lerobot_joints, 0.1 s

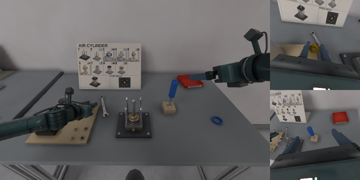R joints 98 80 -84 130 69 -54 -141, 483 -257 280, 77 28 -57, 34 -94 0, 110. L joints 63 62 -89 115 7 -41 -102, 548 223 68, 84 -21 -50, -24 -97 0, 34. Torso joints 355. Base. Head 0 38. Camera 116 0 496, 79 0 -62, 0 -100 0
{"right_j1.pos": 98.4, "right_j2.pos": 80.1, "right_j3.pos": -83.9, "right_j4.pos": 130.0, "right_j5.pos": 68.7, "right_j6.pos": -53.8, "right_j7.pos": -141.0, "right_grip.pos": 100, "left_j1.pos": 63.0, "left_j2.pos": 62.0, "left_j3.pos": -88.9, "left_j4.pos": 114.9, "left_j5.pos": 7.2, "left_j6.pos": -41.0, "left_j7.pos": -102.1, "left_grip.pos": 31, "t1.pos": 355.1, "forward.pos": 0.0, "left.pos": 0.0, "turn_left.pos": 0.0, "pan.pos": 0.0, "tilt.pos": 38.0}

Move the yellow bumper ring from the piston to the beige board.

{"right_j1.pos": 98.5, "right_j2.pos": 80.1, "right_j3.pos": -83.9, "right_j4.pos": 130.0, "right_j5.pos": 68.7, "right_j6.pos": -53.9, "right_j7.pos": -141.0, "right_grip.pos": 100, "left_j1.pos": 58.9, "left_j2.pos": 60.9, "left_j3.pos": -88.1, "left_j4.pos": 111.9, "left_j5.pos": 2.0, "left_j6.pos": -40.3, "left_j7.pos": -98.5, "left_grip.pos": 0, "t1.pos": 354.8, "forward.pos": 0.1, "left.pos": 0.0, "turn_left.pos": 0.0, "pan.pos": 0.1, "tilt.pos": 37.9}
